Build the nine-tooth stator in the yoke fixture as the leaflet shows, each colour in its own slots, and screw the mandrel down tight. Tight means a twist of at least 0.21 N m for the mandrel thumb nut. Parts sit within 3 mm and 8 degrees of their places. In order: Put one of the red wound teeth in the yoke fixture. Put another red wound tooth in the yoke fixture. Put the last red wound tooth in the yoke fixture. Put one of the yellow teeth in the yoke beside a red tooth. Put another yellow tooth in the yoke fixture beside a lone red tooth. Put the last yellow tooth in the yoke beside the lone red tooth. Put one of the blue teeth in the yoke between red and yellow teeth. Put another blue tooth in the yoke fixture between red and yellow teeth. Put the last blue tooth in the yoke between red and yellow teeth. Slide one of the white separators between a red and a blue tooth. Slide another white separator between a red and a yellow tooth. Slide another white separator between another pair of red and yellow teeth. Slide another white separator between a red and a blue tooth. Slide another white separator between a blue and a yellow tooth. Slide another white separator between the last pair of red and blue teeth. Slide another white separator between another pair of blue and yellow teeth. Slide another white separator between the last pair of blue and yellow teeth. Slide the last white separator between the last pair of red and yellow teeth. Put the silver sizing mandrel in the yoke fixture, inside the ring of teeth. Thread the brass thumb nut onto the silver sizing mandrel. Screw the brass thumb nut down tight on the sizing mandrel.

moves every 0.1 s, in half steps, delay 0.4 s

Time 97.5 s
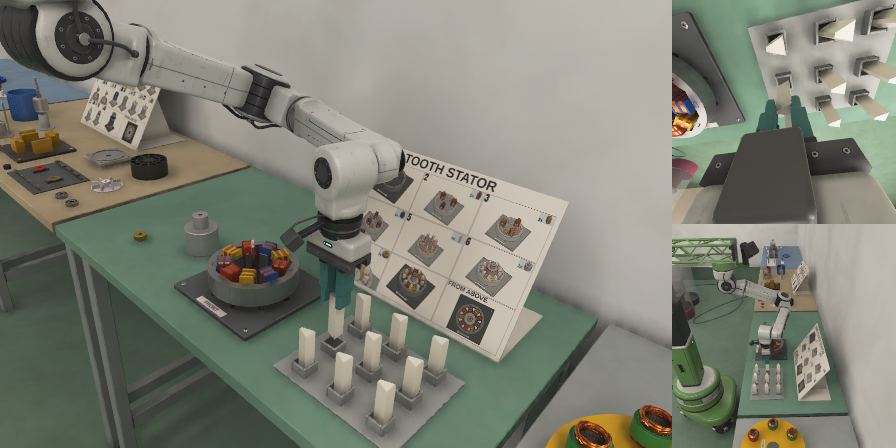C527 R505622427501600500573500432022e466556501

R418502606500484500500e361484569
R426508596500486500500
R447522569501490502500
R471532540
R489524516
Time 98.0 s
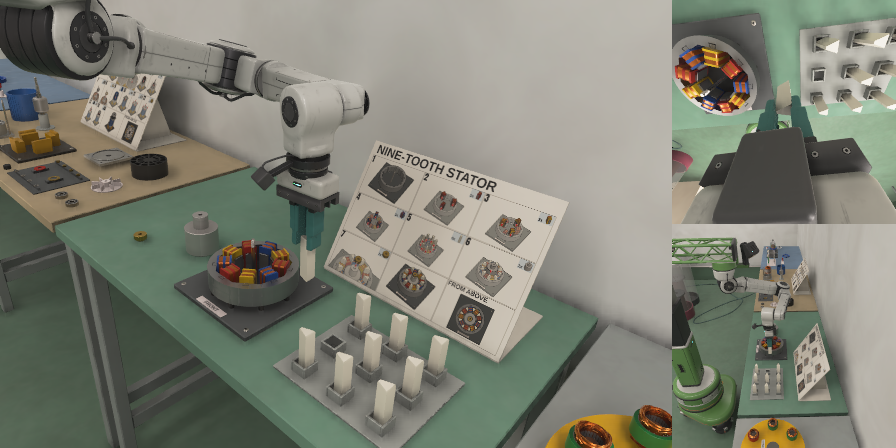C527 R488611449501600500580499440022e438551519

R496508505500498500500
hold
hold
hold
R502504499
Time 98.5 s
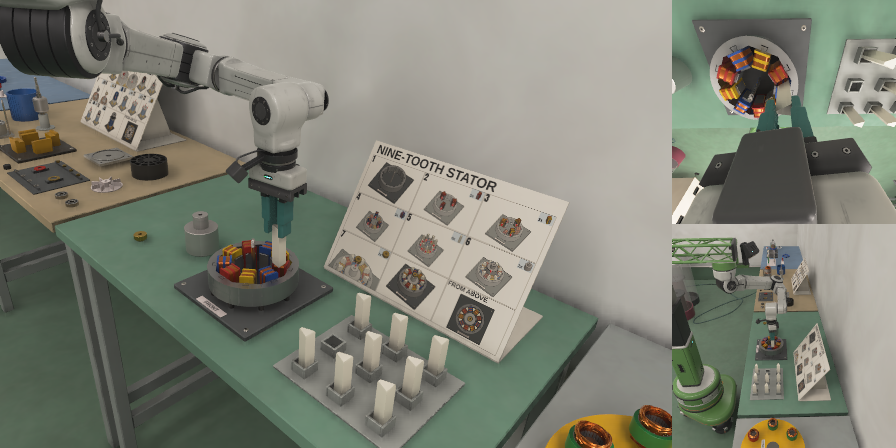C527 R478616462500600500584500445022e423552523

R502512499
R500520500
R500526500
R500538500
R500546500e497520495
R500550500e497520495
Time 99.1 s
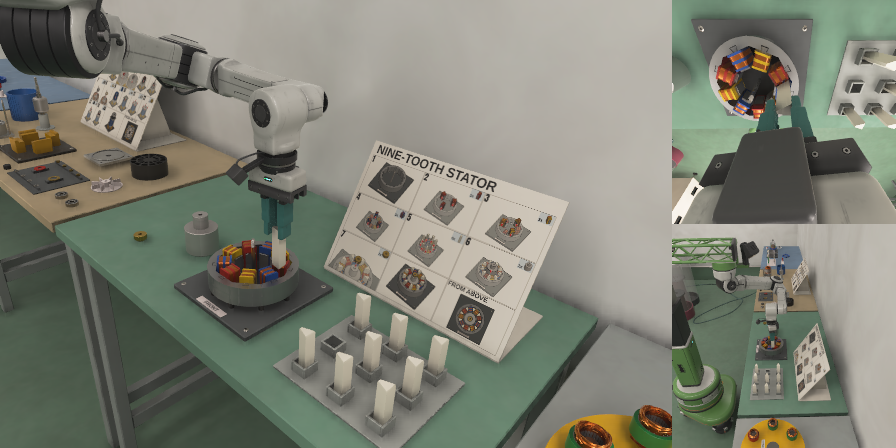C527 R478618462500600500584500446022e423553523

R500548500e496522493
R500540500e496520493
R500526500
R500514500
R500504500
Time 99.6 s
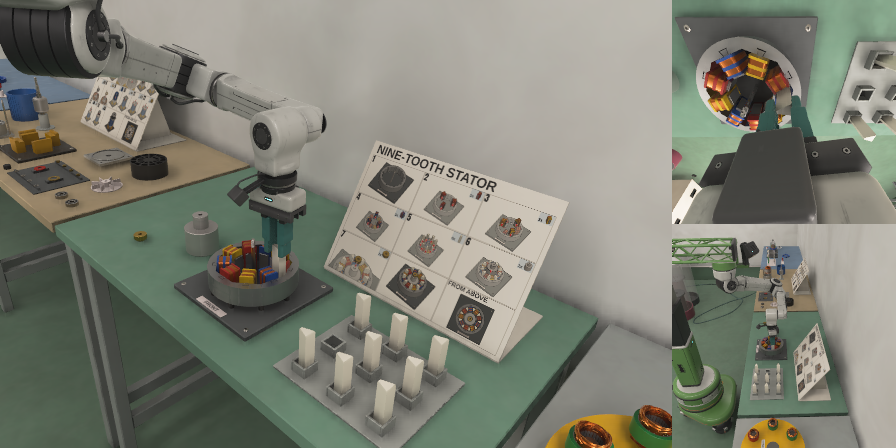C527 R479629462500600500584500446022e422559521

hold
hold
R500498500500500500514
R500498500500500500511
hold
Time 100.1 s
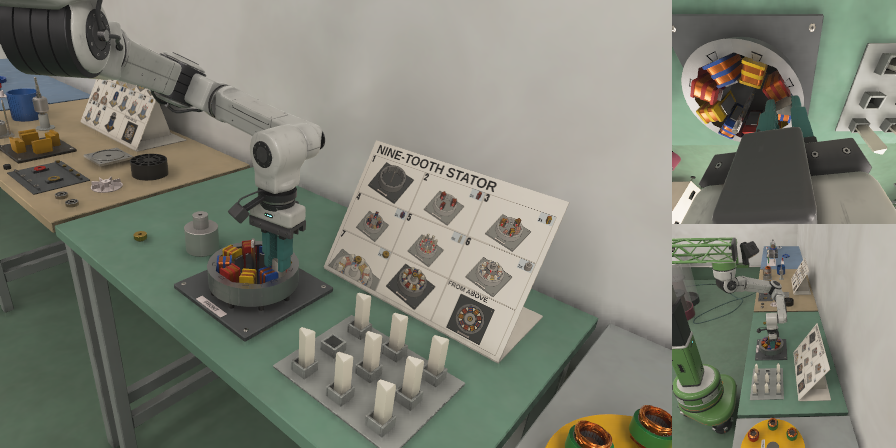C527 R478634462500600500584500446022e422561520

hold
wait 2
R500488500
R500464500
R515448490500502500500
R541446474500506500500e561476495
